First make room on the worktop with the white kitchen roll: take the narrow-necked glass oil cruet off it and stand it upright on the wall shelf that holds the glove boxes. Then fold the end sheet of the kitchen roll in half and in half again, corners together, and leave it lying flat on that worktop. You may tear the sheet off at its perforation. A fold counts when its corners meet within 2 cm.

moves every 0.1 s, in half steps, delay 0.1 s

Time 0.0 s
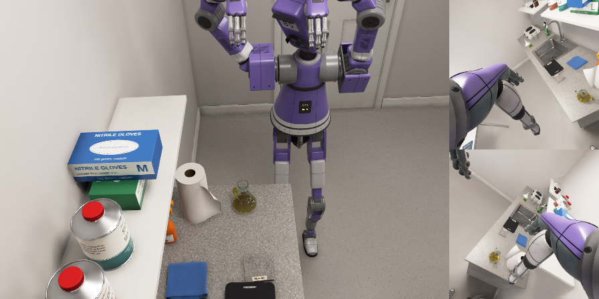C542 R498659569500600500498500400096t515488623i521606624m504606625r487607622e469669629 L554659557500600500501500600096t515512623i521394624m504394625r487393622e609660594

hold
R501508496500502500500t500506501i500494501m500494500r500494500
R500520487499504498500t500511501i500489501m500488500r500488500
R501542472498508494500t500511501i500488501m500488500r500488500
R501564455495514493500t500512500i500488500m500488500r500488500
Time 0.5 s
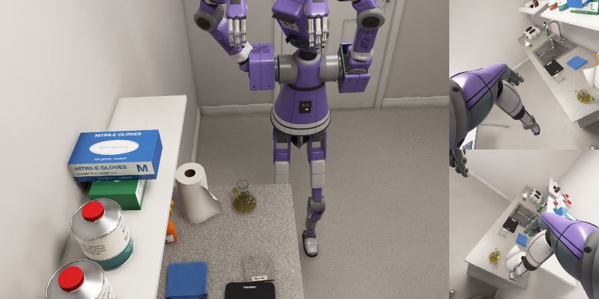C542 R498663566502600499495499400083t515498624i521595626m504596625r488596622e466671629 L554659557500600500501500600096t515512623i521394624m504394625r487393622e609660594

R499580445495518491500t500509500i500493500r500494500
R501588442495518491500t500505500i500498500m500499500r500495500
R500590441495520491500t500502500i500499500m500498500r500498500
R501586442494520489500i500500499m500499500r500495500
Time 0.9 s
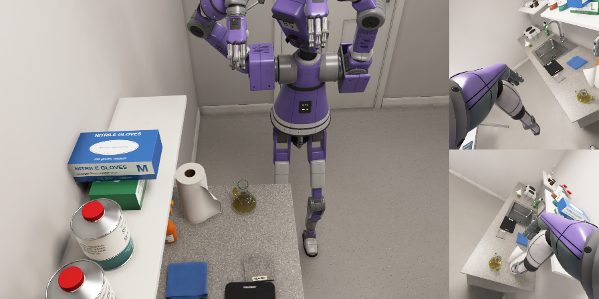C542 R499681553507600495481497402069t515506624i521589626m504590625r488589622e459677627 L554659557500600500501500600096t515512623i521394624m504394625r487393622e609660594

R501586442494518489500t500505500i500497500m500498500
R501588442495518491500t500502500i500498500m500498500r500498500
R502590440495520491500t500502500i500497500m500499500r500499500
R504592439494520489500t500505500i500495500m500497500e485520471
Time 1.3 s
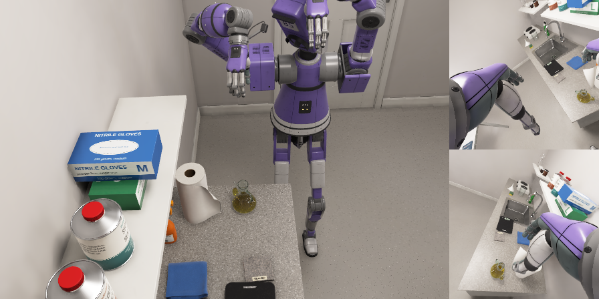C542 R499700541513599490467495406063t515509624i521586625m504588625r488585622e455682623 L554659557500600500501500600096t515512623i521394624m504394625r487393622e609660594

R502590440494520489500t500501500i500499500m500499500
R500592441494520489500t500505500i500498500m500498500
R501586442495518491500t500498500i500501500m500498500
R501586444495518491500
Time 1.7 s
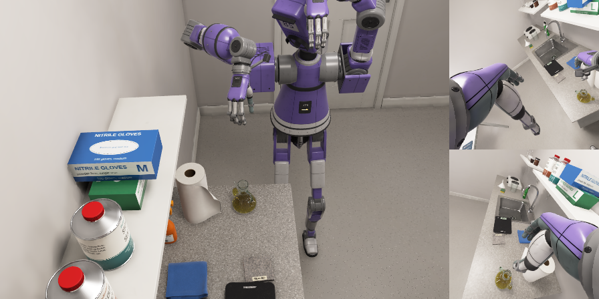C542 R500720528519597485454495411058t515512624i521583625m504586625r488585622e454684616 L554659557500600500501500600096t515512623i521394624m504394625r487393622e609660594

R498590454493520492500
R493596469492522490500
R485600486494522489500e481530477
R479602506494520489500
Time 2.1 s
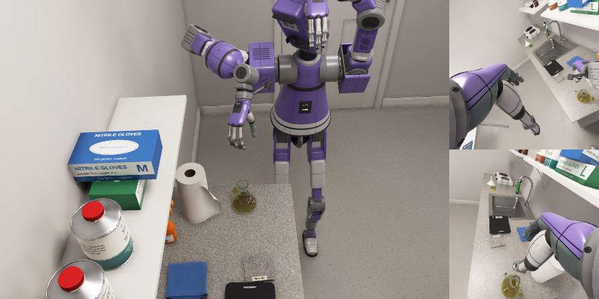C542 R499739521523595478441495420060t515510624i521584625m504584625r488585622e454687609 L554659557500600500501500600096t515512623i521394624m504394625r487393622e609660594

R476604515494522489500
R475604520494522489500
R476600517495520491500
R476602517495520491500
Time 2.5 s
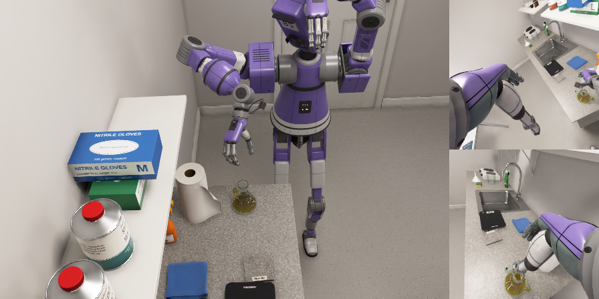C542 R494761524526592470429497430060t515509624i521584625m504584625r488585622e448697607 L554659557500600500501500600096t515512623i521394624m504394625r487393622e609660594

R475602520494522489500
R477600519494522489500
R479580514495516493500
R488552508496510495500
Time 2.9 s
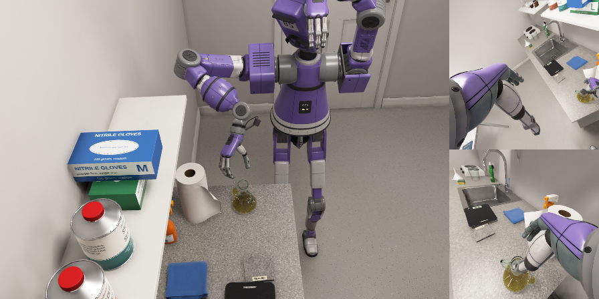C542 R489781527527589463420500440060t515509624i521584625m504584625r488585622e443709604 L553659557500600500501500600096t515512623i521394624m504394625r487393622e609660594

R493526505
R497510503500504500500
hold
R502500499
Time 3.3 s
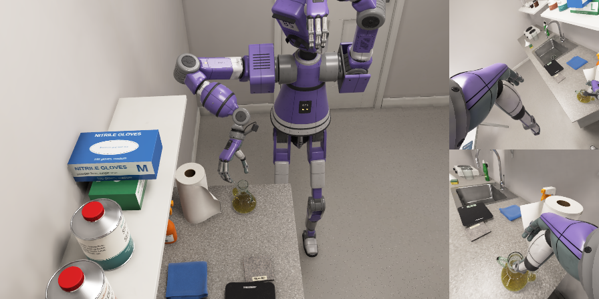C542 R488785528527588461418500443060t515509624i521584625m504584625r488585622e443711604 L554659557500600500501500600096t515512623i521394624m504394625r487393622e609660594

hold
R500500500t500501500i500499500m500499500
R500506500t500502500r500497500
R503518501t500507500i500496500m500498500
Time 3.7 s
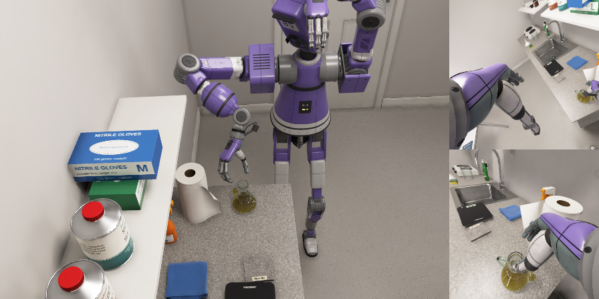C542 R488785528527588461418500443059t515510624i521583625m504584625r488584622e443711603 L554659557500600500501500600096t515512623i521394624m504394625r487393622e609660594

R508536499t500502500i500499500m500499500
R513554500t500505500i500496500m500497500
R514558497t500499500i500499500m500498500
R513552493i500500501m500499500
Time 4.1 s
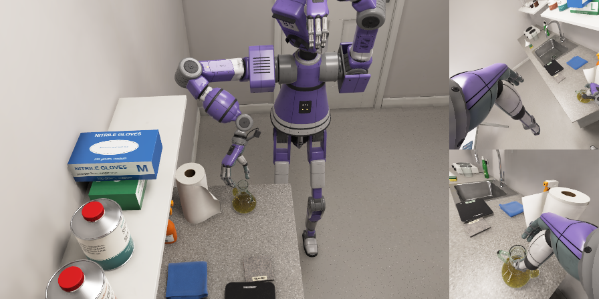C542 R490795527526588462418500443051t515515624i521580625m504581625r488582622e446713595 L554659557500600500501500600096t515512623i521394624m504394625r487393622e609660594

R509538490i500501500
R508524493
R503510497t500499500
hold
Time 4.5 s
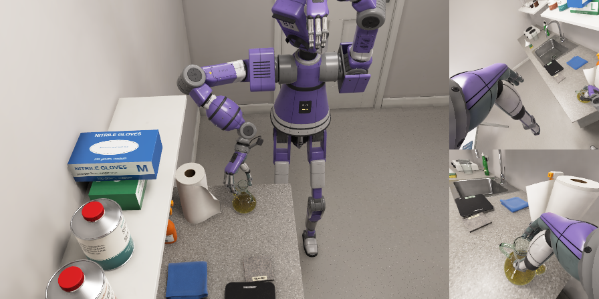C542 R492801526526588461418500443053t515513624i521581625m504581625r488582622e448715589 L554659557500600500501500600096t515512623i521394624m504394625r487393622e609660594

R500500500
hold
Rt500501500i500499500m500499500
Rt500505500i500495500m500495500r500495500
hold
R500500500t500505500i500495500m500495500r500495500
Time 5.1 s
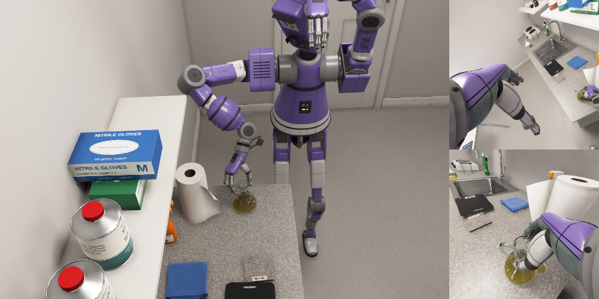C542 R492801526527588461418500443047t515516624i521577625m504578625r488578622e448715589 L554659557500600500501500600096t515512623i521394624m504394625r487393622e609660594

Rt500504500i500495500m500495500r500495500
Rt500504500i500495500m500495500r500495500
Rt499500500i500495500m500495500r500495500
Rt500499500i500495500m500495500r500495500
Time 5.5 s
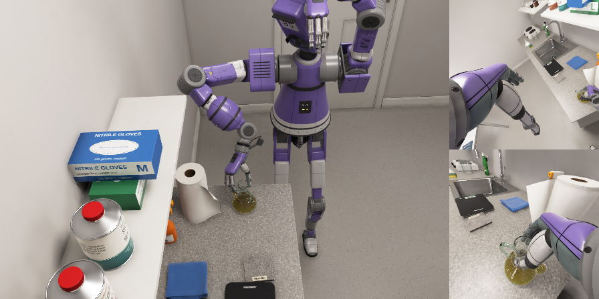C542 R492801526527588461418500443038t515519625i521571625m504572625r488573622e448715589 L554659557500600500501500600096t515512623i521394624m504394625r487393622e609660594

Ri500495500m500495500r500495500
Rt500503500i500499500m500499500r500494500
Rt501515498i500495499m500498499
Rt502526494i500489497m500495498
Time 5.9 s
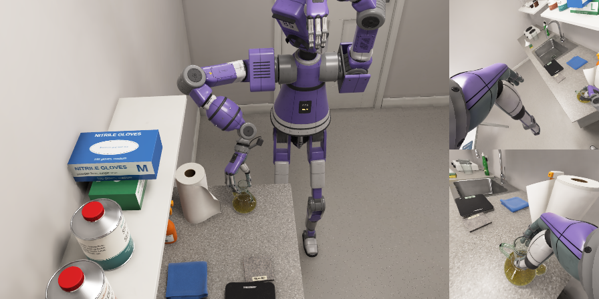C542 R492801526527588461418500443036t515519625i521569626m504570626r488566622e448715589 L554659557500600500501500600096t515512623i521394624m504394625r487393622e609660594

Rt502530491i499485495m500492496
Rt502527492m500491497
Rt502528492i499482495m500488497r500497500
hold
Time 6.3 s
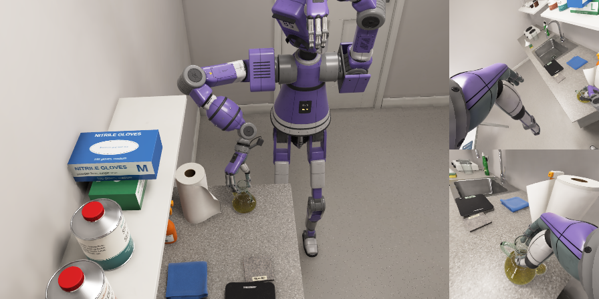C542 R492801526527588461418500443033t515522624i521569625m503570625r488565622e448715589 L554659557500600500501500600096t515512623i521394624m504394625r487393622e609660594

Rr500498500
Rt502529491m501489496
R500494500
R500484500
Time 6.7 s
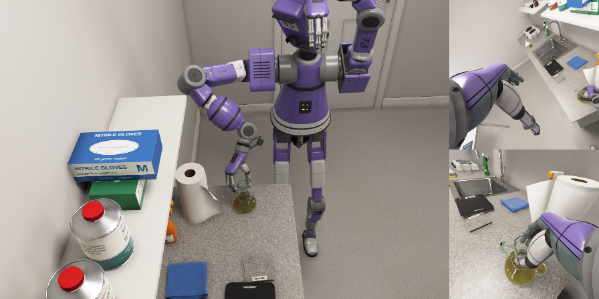C542 R492801526526588462418500443033t515521624i521569626m503569626r488563622e448715589 L554659557500600500501500600096t515512623i521394624m504394625r487393622e609660594

R500462500
R498436501
R494414502500502500500e488464549
R492400501500504500500e490460550
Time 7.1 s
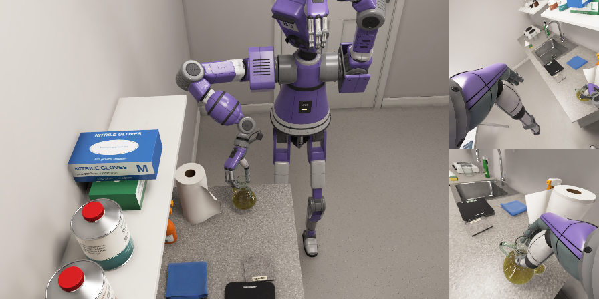C542 R491789526526588461418500443033t514521624i521569626m503570626r488563622e446710596 L554659557500600500501500600096t515512623i521394624m504394625r487393622e609660594

R490396501500506500500e493464551 Le500500500
R488394502500506500500
R488392502500506500500
R487386500500508500500
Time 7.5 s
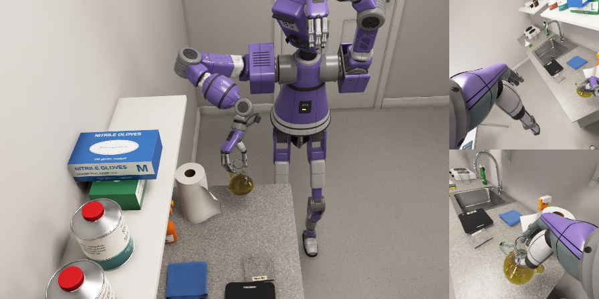C542 R489767526525588460415500447033t514521624i521569626m503570626r488563622e444704607 L554659557500600500501500600096t515512623i521394624m504394625r487393622e609660594

R487388500500508500500
R489390500500506500500
R489390500500506500500
R487386500501508502500
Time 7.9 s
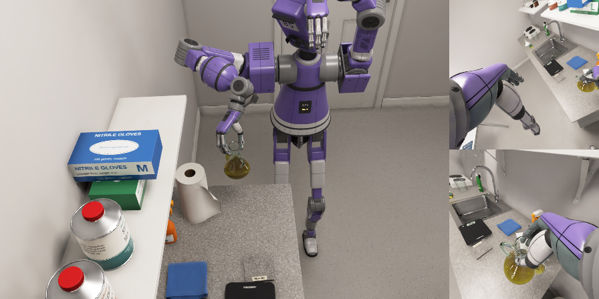C542 R486744526523588459413500451033t514522624i521569626m503570626r488563622e446697614 L554659557500600500501500600096t515512623i521394624m504394625r487393622e609660594

R488388502501508502500
R488386502500506500500
R487392500500506500500
R487390500498506501500
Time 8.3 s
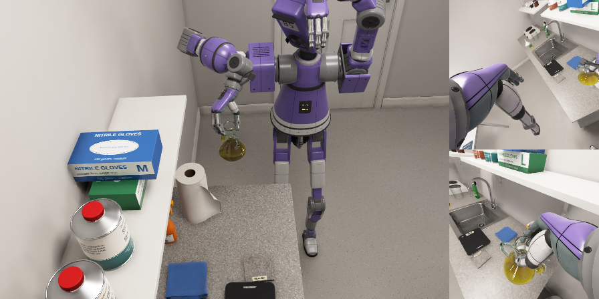C542 R483721527521588458410500456033t514522624i521569626m503570626r488563622e451688618 L554659557500600500501500600096t515512623i521394624m504394625r487393622e609660594

R489390500498508501500
R488388502500508500500
R484388504500506500500
R479392506500506500500e529468498
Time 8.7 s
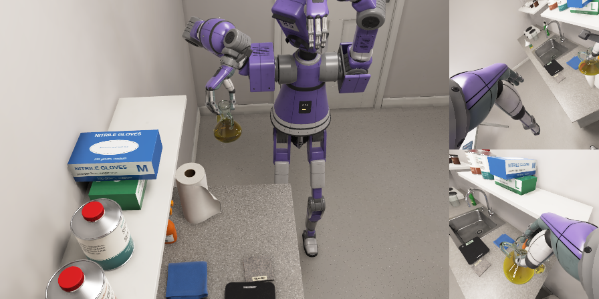C542 R481698527519588457408501460033t514522624i521569626m503570626r488563622e458679619 L554659557500600500501500600096t515512623i521394624m504394625r487393622e609660594

R470398506500508500500
R460400508498508501500
R448410510499506503500
R436420512499508503500
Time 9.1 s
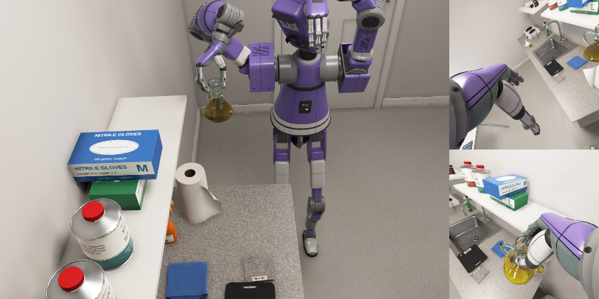C542 R472677528517588456406500465033t514522624i521569626m503570626r488563622e463674619 L554659557500600500501500600096t515512623i521394624m504394625r487393622e609660594

R423446511500508500500
R412474508500506500500
R398492507500508500500
R391500505498508501500
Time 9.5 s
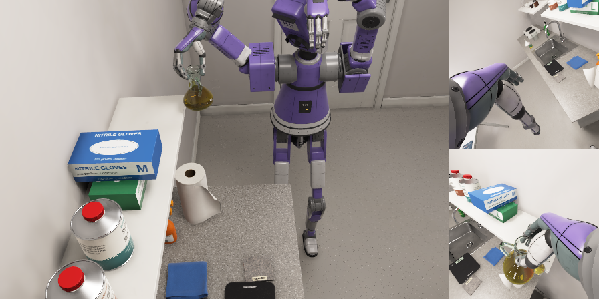C542 R454670530515588456405501470033t514522624i521569626m503570626r488563622e463675618 L554659557500600500501500600096t515512623i521394624m504394625r487393622e609660594

R389502506498508501500t504528491
R394502506499506503500
R407504506501506502500
R425508504500506500500
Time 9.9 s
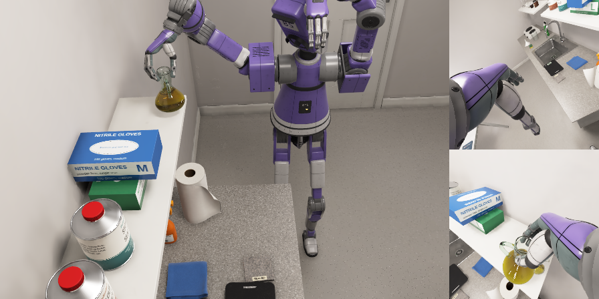C542 R432671531513588455403500474033t515522624i521569626m503570626r488563622e459678616 L553659557500600500501500600096t515512623i521394624m504394625r487393622e609660594

R448514504
R474520503
R494518502
R501512502
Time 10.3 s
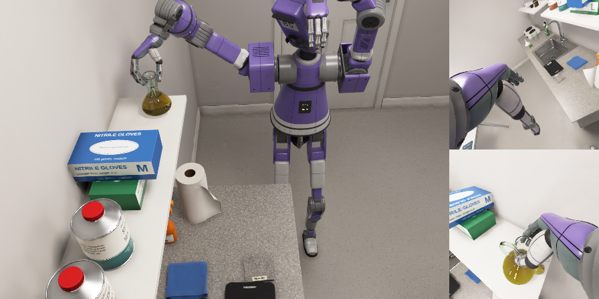C542 R424675531512588454403500475033t515522624i521569626m503570626r488563622e456681616 L553659557500600500501500600096t515512623i521394624m504394625r487393622e609660594

R503506501
hold
hold
hold
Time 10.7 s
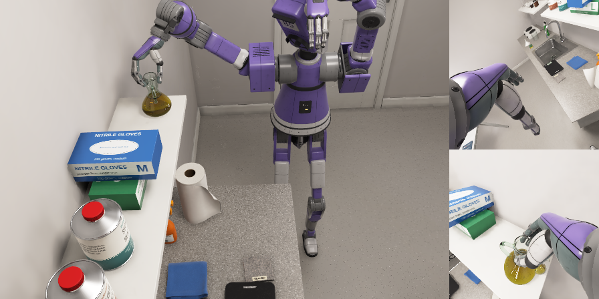C542 R425676531512588454403500476033t516521624i521569626m504569625r488563622e456682617 L554659557500600500501500600096t515512623i521394624m504394625r487393622e609660594

Rt502527493
R500506500t501513498i499492498m501495499
Rt499500500i500501500m500500501
Rt500499500m500501500r500501500
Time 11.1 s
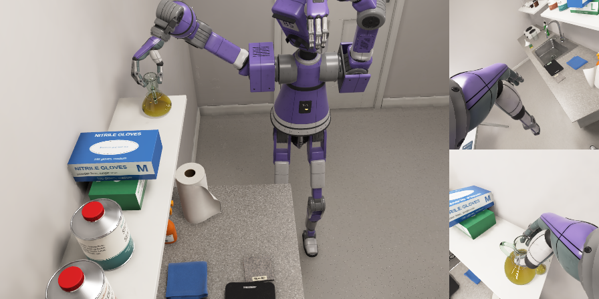C542 R425676531511588454403500476035t516520625i521569626m504570626r488563622e456682617 L554659557500600500501500600096t515512623i521394624m504394625r487393622e609660594

Rt500499500i500502500m500502500r500502500
Rt500499500i500502500m500502500r500503500
Rt500498500i500503500m500504500r500504500
Rt499493500i500509500m500508500r500512500
